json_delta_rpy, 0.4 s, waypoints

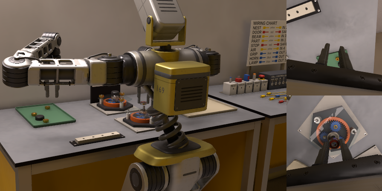R 295 -78 956, 0 1 -100, 50 87 1, 29. L 319 329 1021, 0 0 -100, 48 88 0, 25. Base. Camera -1112 825 1409, 82 -52 -25, -53 -85 4

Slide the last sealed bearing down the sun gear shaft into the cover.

{"right": {"position": {"x": -4.1, "y": -1.4, "z": -4.7}, "grip": 0.00}, "left": {"position": {"x": -0.1, "y": 0.0, "z": 0.0}}}
